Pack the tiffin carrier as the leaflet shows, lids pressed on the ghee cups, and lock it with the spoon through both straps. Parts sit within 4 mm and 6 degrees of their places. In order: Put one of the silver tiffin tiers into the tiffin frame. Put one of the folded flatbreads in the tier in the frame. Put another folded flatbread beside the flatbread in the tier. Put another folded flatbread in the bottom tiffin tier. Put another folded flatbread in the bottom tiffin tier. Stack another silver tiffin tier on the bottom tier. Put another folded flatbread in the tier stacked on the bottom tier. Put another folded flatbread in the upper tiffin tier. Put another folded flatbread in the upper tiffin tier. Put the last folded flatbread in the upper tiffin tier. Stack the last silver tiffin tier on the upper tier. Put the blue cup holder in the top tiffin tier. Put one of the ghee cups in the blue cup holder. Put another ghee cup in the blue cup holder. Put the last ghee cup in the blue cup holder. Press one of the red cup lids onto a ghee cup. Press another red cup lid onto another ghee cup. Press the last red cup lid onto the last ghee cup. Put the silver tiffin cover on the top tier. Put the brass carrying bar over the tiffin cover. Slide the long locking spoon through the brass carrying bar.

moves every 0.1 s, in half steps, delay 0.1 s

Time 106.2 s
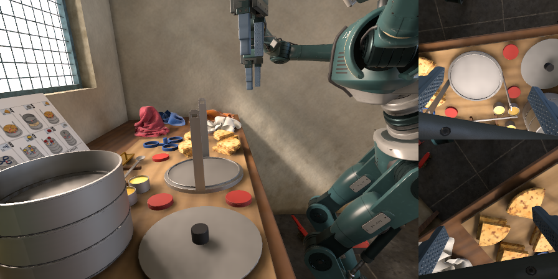C516 R545520480500600500459500409110e585488539 L529495395500600500460500408110e581454342

hold
R500494500 L500496500
R500482500e500482500 L500482500e500482500
R500466500e500464500 L500464500e500464500
R500452500e500454500 L500452500e500452502
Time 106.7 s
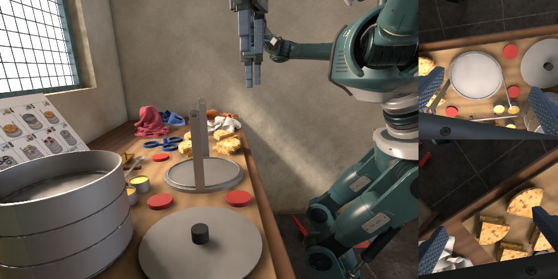C516 R544517480500600500459500409110e585487539 L529492395500600500460500408110e581453342

R500448500e500452500 L500450500e502452502
R500450500e500454498 L500450500e500454502
R500456500e500456500 L500454500e500458500
R500460500e500460500 L500460500e500460500
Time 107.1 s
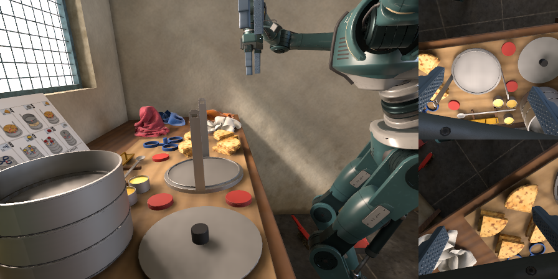C516 R545506480500600500459500409110e585476538 L529481395500600500460500408110e581443342

R500468500e500464502 L500468500e500464498
R500480500e500474502 L500480500e498474496
L500494500
hold
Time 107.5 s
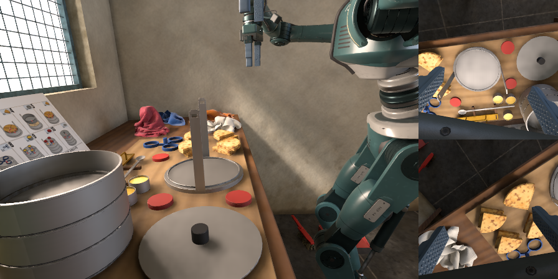C516 R545500480500600500459500409110e585469539 L529475395500600500460500408110e581436342

hold
hold
hold
R500500500
L498500496502498500500
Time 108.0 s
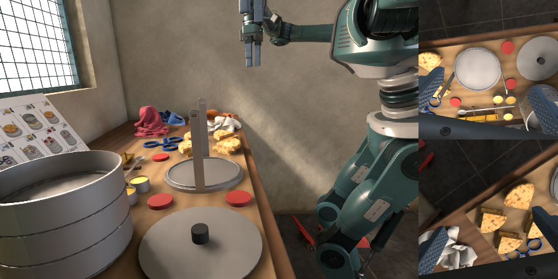C516 R545501480500600500459500409110e585469539 L529476395500600500460500408110e581436342

L497502490504494500500
L494504483506490501500
L490506479508486499500e509514487
L489510473508482499500e512516485
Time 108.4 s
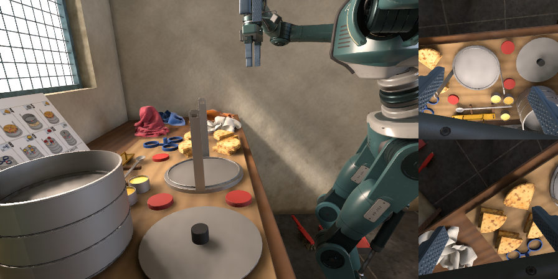C516 R545501480500600500459500409110e585469539 L528476392500600503465503407110e581438340

L487512469510480499500e512526481
L485518466514478497500e510536477
L483522466517476496500e508542477
L481528466517474496500e504550476
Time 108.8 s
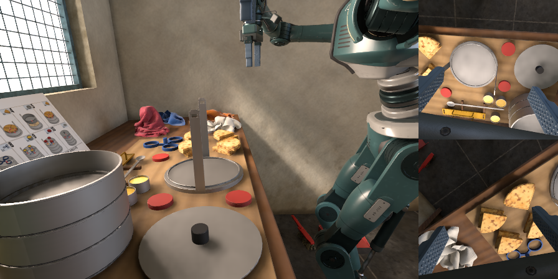C516 R545501480500600500459500409110e585469539 L525479385500599513480512403110e583443336

L481536468517474494500
L478542474517476492500
L478548482517476490500e491558487
L475552491517478490500e483568490
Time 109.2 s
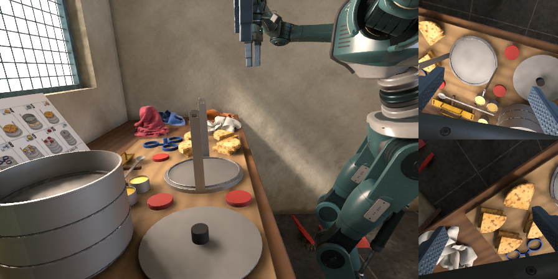C516 R545501480500600500459500409110e585469539 L520487379502597526499526403110e584454331

L472556501517480488500e478564496
L471558511516482485500e470560503
L469558525512484485500e461556510
L468554537510488485500
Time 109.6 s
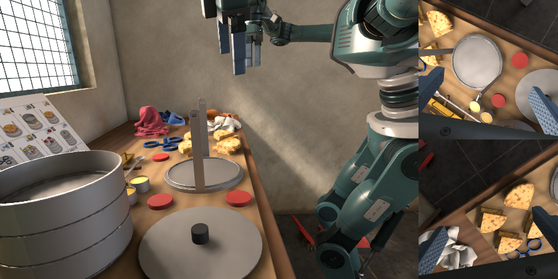C516 R545501480500600500459500409110e585469539 L514499380507592538516537408110e579468331

Re502500500 L467550545505490486500e451544523
L467546551501494488500e447540529
L466536559499496490500e442526534
L466530561495496491500e442510538
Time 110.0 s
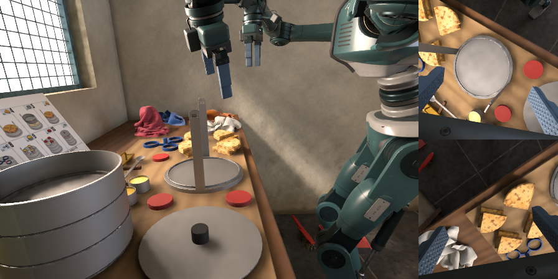C516 R545501480500600500459500409110e585469539 L507510390514590542525538411110e568478336

L466520559491498493500e446496541
L468514557486498497500e447488543
L469508553484498498500e449482545
L469500547482498502500e453474544
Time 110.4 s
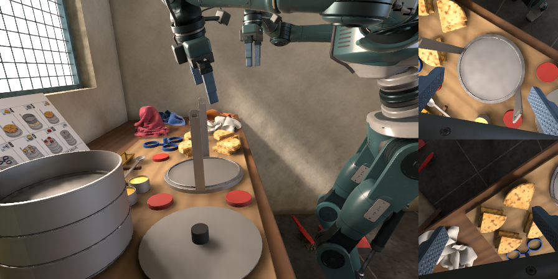C516 R545501480500600500459500409110e585469539 L500514403517592535528529409110e556478345

Re500500500 L468492541480498504500e461466544
Re500504500 L469486533479496506500e466462543
L469482525479494508500e474462538
L472478517481494510500e481462532
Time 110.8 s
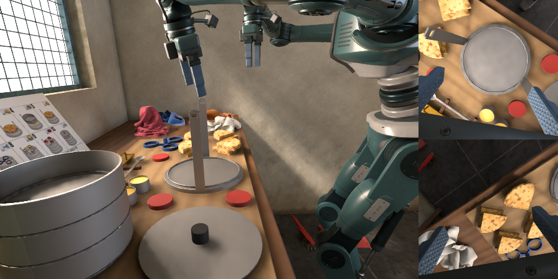C516 R545501480500600500459500409110e585469539 L494512411514597521530516406110e548472355

L473476511481494510500e485462531
L475474508481494510500e487460531
L478474504483494510500e491462525
L482476502487496509500e496468520
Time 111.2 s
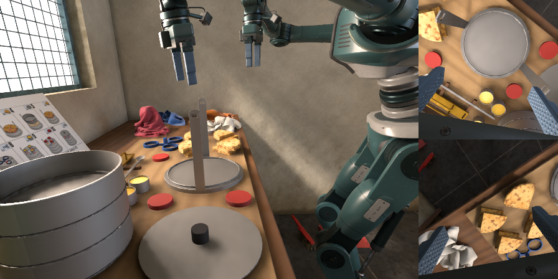C516 R545501480500600500459500409110e585470539 L488507413506600508533505406110e544463362

L486480501489496507500e499478514
L488484499491496505500e499482512
L492490497495498506500e499486506
Re502492502 L496496500
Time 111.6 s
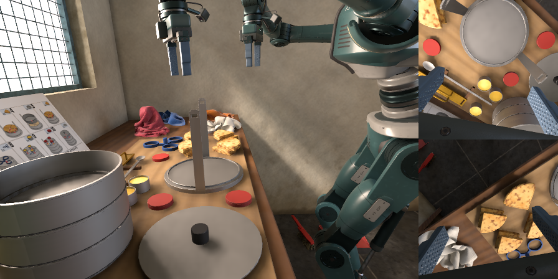C516 R545501480500600500459500409110e585470538 L485503413501600500536500407110e543458365

L500498500
hold
hold
hold
B503503503
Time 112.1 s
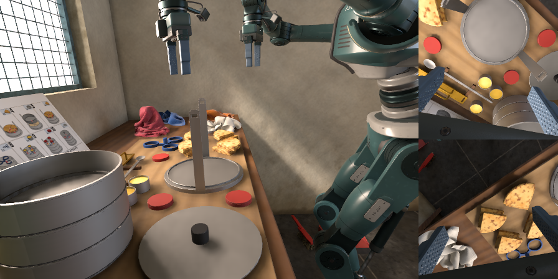C516 R545501480500600500459500409110e585469539 L485502413500600500536500407110e543457365

B507508510
B513515518
B519521525
B524526531
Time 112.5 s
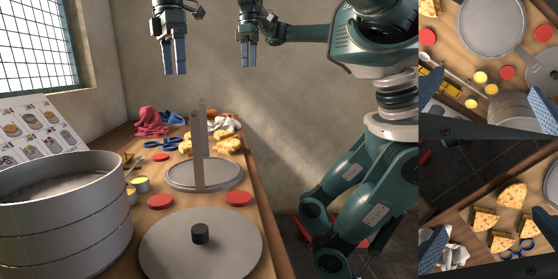C516 R539501474500600500463500407110e579469535 L481502405500600500539500408110e542457361

B527530536
B530534540
B531537543
B532538545
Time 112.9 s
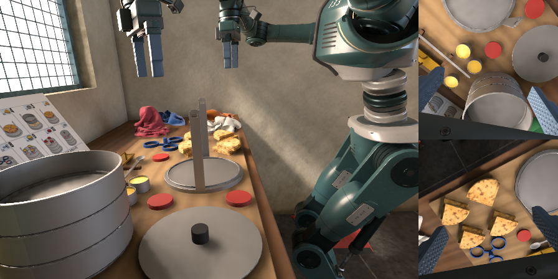C516 R520501455500600500473500404110e555469521 L471502380500600500549500413110e536457344

B532537544
B531536542
B529533539
B526529535
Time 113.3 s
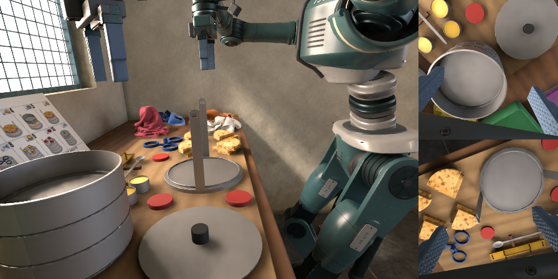C516 R502501429500600500486500401110e528469499 L463502348500600500560500420110e532457321

B522524530
L501498503498500499500 B517519524
B512513516
B506507508
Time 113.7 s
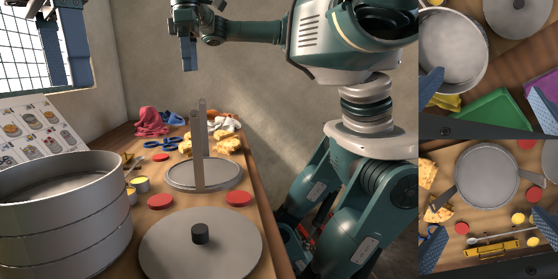C516 R492501412500600500494501400110e511469483 L460503328500600500566500425110e531457305

hold
hold
hold
hold
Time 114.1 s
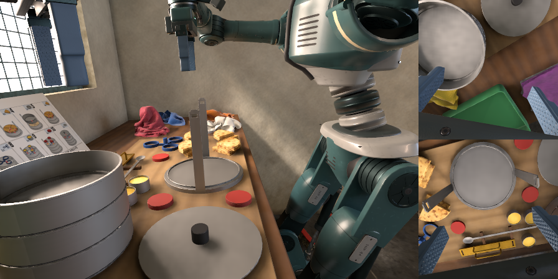C516 R492501411500600500495500400110e508469480 L460502326500600500567500426110e531457303

hold
E490499
E464498
E432496
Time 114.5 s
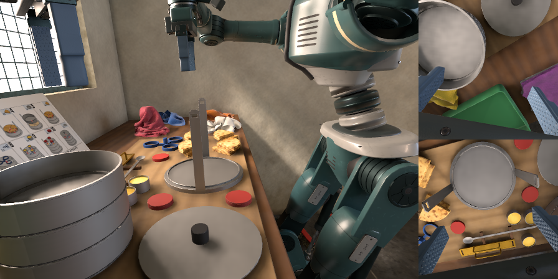C516 R492501410500600500495500400110e508469480 L460502326500600500567500426110e531457303

E407495
E401495
E417496
E448497
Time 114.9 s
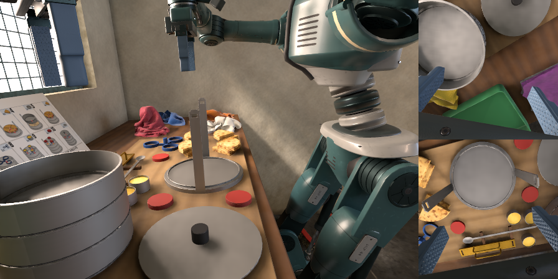C516 R492501410500600500495500400110e508469480 L460502326500600500567500426110e531457303

hold
hold
hold
hold
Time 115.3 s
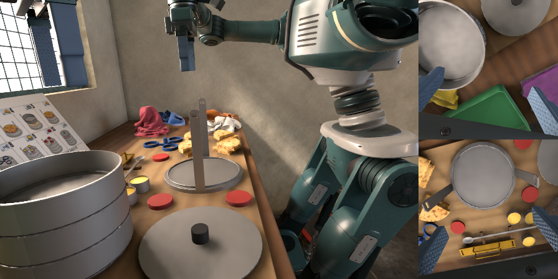C516 R492501410500600500495500400110e508469480 L460502326500600500567500426110e531457303

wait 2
R499506516500508500500e503490522 L498514500
R496514538500516500500e506482544 L494534498
R491526569500530500500e516468579 L490560495
R491536595500540500490e525470601 L484580491500500500460
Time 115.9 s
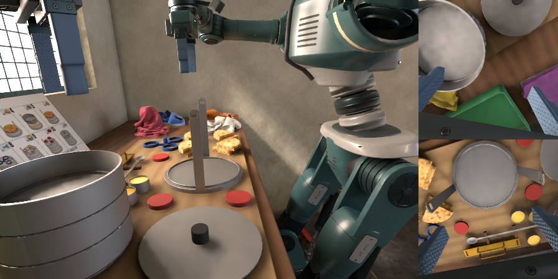C516 R491502414500600500489500401110e509467484 L459506326500600500567500426110e531458303

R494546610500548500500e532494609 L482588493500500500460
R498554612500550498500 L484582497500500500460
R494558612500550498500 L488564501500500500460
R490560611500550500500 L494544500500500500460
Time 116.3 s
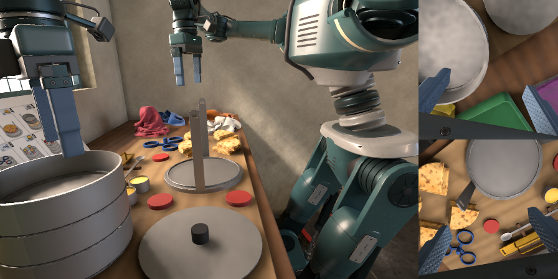C516 R490512436500600500457500410100e515465506 L456523325501600500567499426090e528464304

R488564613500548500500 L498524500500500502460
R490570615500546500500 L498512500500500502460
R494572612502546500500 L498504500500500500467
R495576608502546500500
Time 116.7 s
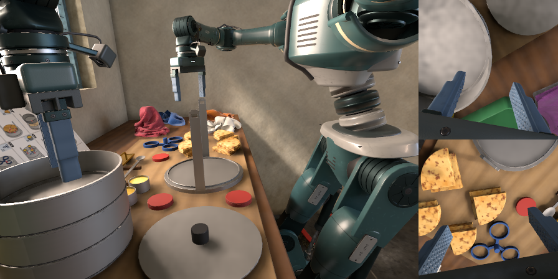C516 R488525460500600500428500430100e526473524 L455530325500600500567500426054e527467304

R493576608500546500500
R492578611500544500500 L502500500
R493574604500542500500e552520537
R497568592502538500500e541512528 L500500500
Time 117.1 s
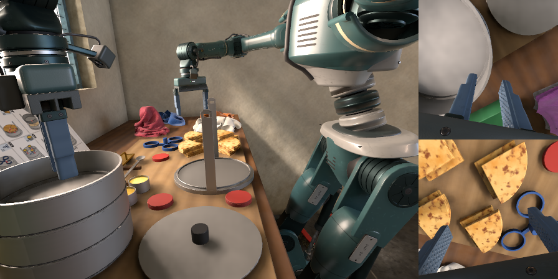C516 R486542483500600500409500458100e539480536 L455530325501600500567500426030e527467304

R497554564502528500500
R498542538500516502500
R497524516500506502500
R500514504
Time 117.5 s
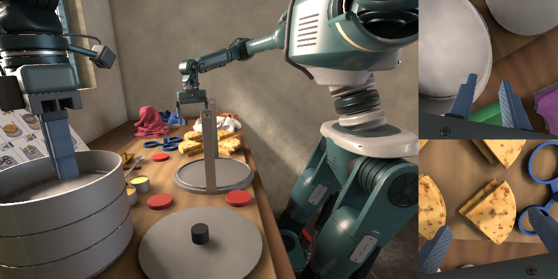C516 R486554497500600500402500478100e545483540 L455530325501600500567500426030e527467304

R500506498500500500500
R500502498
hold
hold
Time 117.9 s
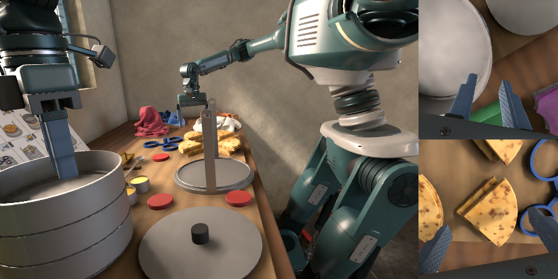C516 R486556498500600500402500479100e545483540 L455530325501600500567500426030e527467304

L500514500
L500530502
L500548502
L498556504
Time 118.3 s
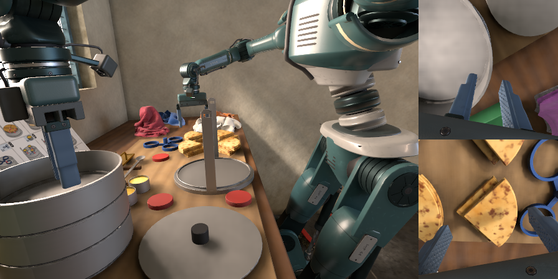C516 R486556498500600500402500479100e545483540 L455534325501600500567500426030e527468304

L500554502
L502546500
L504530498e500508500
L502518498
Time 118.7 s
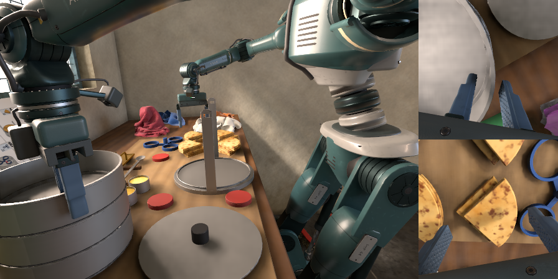C516 R486556498500600500402500479100e545483540 L455545325501600500567499426030e525473305

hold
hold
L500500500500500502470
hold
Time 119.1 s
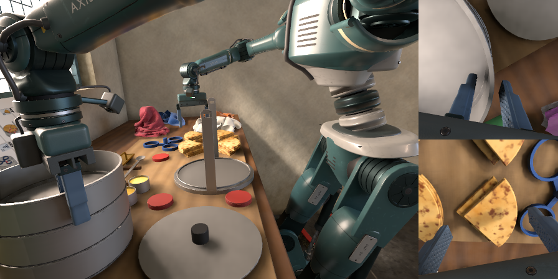C516 R486556498500600500402500479100e545484540 L455546325501600500567500426030e525473305

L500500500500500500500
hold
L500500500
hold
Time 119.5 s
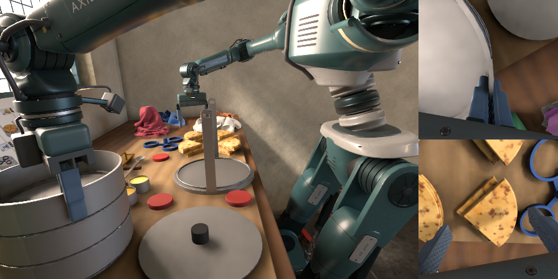C516 R486556498500600500402500479100e545484540 L455546325500600500567500426003e526473305

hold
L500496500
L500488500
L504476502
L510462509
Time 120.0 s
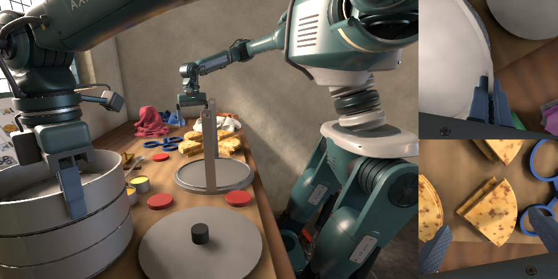C516 R485556498500600500402500479100e545484540 L455545325501600499567499426003e526473305

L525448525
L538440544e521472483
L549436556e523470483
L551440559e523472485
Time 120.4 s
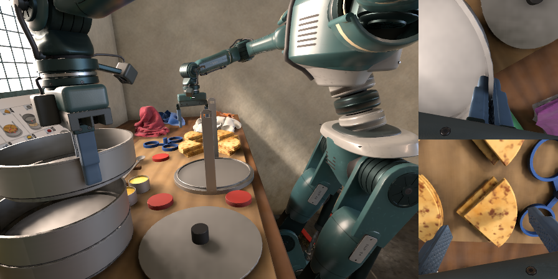C516 R485556498500600500402500479100e545484540 L461534332500600499567499426003e529468302

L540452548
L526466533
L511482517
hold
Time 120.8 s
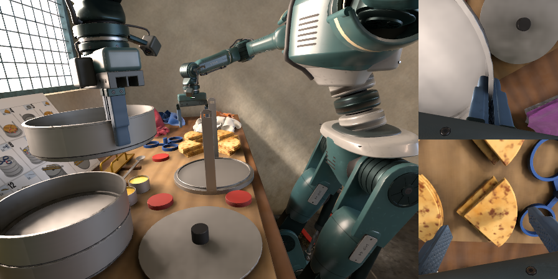C516 R485556498500600500402500479100e545483540 L469525340501600499567499426003e532464300

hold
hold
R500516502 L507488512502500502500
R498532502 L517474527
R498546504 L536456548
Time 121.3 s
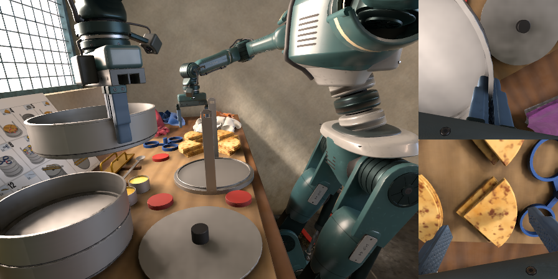C516 R485557498500600500402500479100e545484540 L469524341501600500567499426003e532464300

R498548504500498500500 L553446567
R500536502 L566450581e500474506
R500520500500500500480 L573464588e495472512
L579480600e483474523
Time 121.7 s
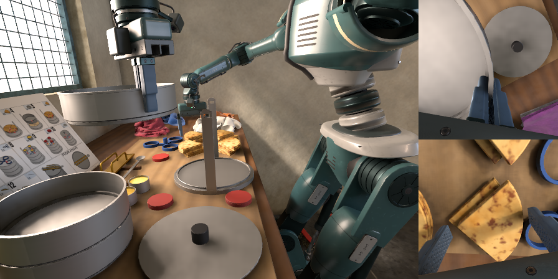C516 R485566498501600500402501478100e544487539 L480515354500600500567500426003e533459301

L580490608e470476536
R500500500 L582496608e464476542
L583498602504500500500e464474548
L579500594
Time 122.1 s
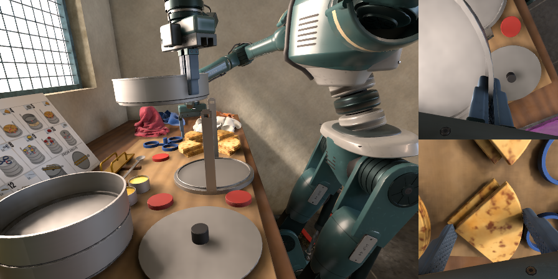C516 R485567498501600500402501478087e543488539 L496512376500600499567499426003e527454308

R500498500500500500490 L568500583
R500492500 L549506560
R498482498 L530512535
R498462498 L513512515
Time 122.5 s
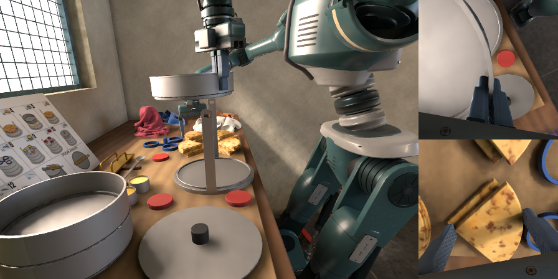C516 R485566498501600500402501478087e543488539 L511513393500600500567500426003e520449319

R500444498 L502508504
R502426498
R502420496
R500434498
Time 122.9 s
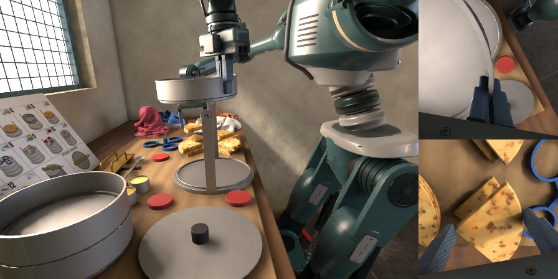C516 R485555498500600500402500478087e545484540 L512515395501600500567500426003e518450320

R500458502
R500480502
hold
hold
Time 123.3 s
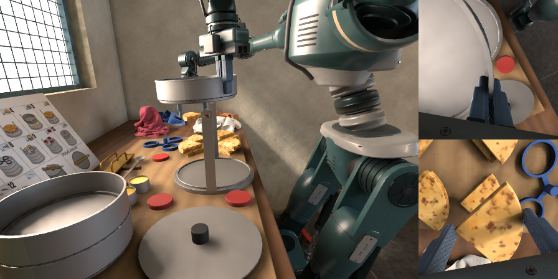C516 R485545498501600500402501478087e546481541 L512515395501600500567500426003e519450320

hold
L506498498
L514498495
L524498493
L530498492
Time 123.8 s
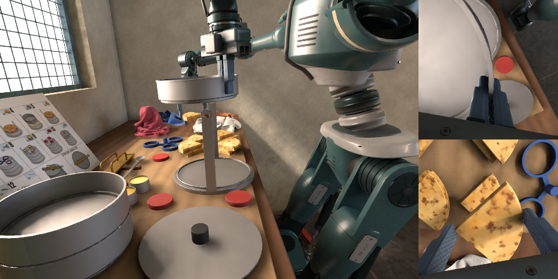C516 R485545498501600500402501478087e546481541 L514515394501600500567500426003e519450320

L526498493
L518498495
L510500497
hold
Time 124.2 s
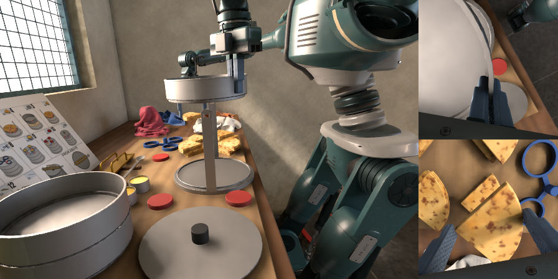C516 R485545498501600500402501478087e546481541 L519514393500600500567500426003e520449318

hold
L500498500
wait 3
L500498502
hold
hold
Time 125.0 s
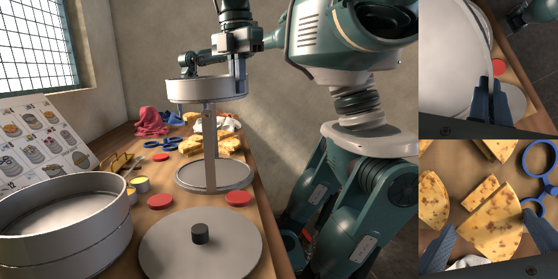C516 R485545498501600500402501478087e546481541 L519515393501600500567500426003e520449318

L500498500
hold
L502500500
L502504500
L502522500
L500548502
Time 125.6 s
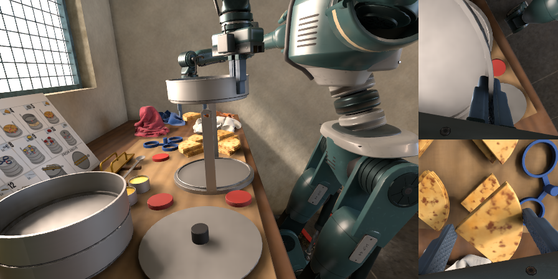C516 R485545498501600500402501478087e546481541 L520515393500600500567500426003e520450318

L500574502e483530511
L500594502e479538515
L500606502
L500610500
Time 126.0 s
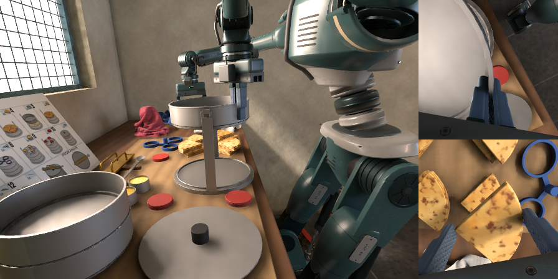C516 R485545498501600500402501478087e546481541 L520533393501600500567499426003e516456320

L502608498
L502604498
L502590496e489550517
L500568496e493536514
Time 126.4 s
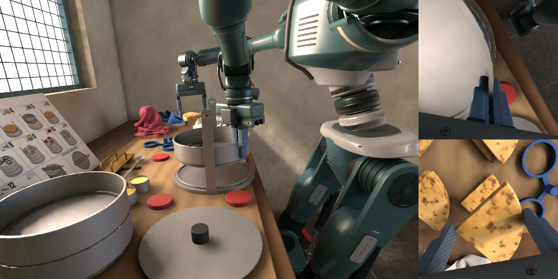C516 R485545498501600500402501478087e546481541 L520556393501600500567500426003e512470324

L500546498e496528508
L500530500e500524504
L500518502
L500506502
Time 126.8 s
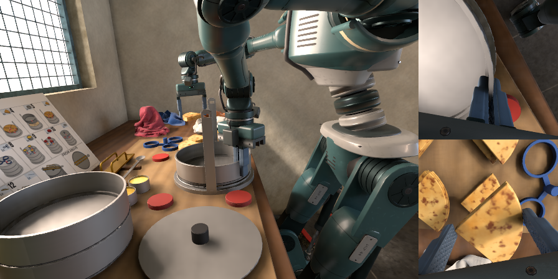C516 R485545498501600500402501478087e546481541 L520566392501600500567500426003e510476326

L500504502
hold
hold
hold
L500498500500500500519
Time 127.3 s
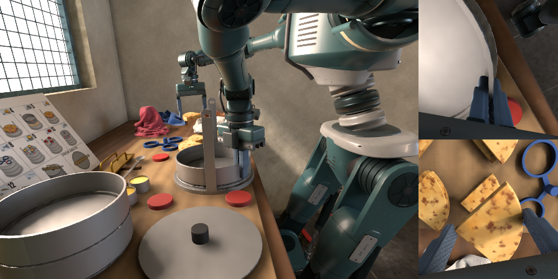C516 R485545498501600500402501478087e546481541 L520567393501600500567500426003e510477326

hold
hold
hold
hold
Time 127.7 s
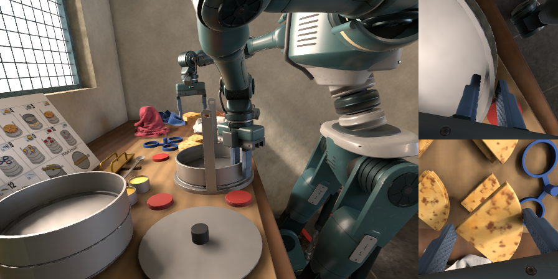C516 R485545498501600500402501478087e546481541 L520566393501600500567500426022e510477326

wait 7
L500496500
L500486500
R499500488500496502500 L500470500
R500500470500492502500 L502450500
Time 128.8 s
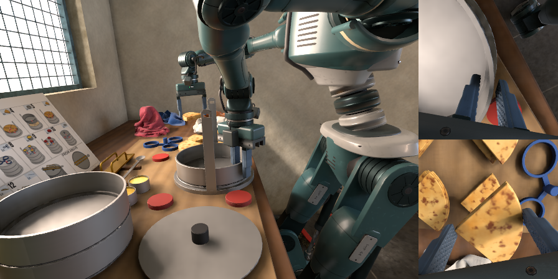C516 R485545498501600500402501478087e546481541 L520565392501600500567500426022e510477326

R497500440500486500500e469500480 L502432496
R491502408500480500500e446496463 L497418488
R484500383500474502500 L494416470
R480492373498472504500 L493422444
